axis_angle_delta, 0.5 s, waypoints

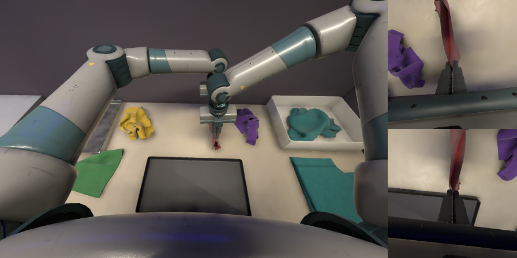R 461 -89 151, 0 -9 -100, 0 -100 9, 4. L 607 -88 151, 1 -9 -100, 0 100 -9, 4. Base. Camera 129 0 681, 56 2 -83, 3 -100 0

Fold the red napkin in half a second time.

right position: 0.0 7.5 -3.4; rotation: -1.00 0.00 0.03 11.4; gripper: 0.5
left position: -0.1 7.5 -3.3; rotation: -1.00 0.02 0.00 11.4; gripper: 0.6
base: 0.0 0.0 0.0
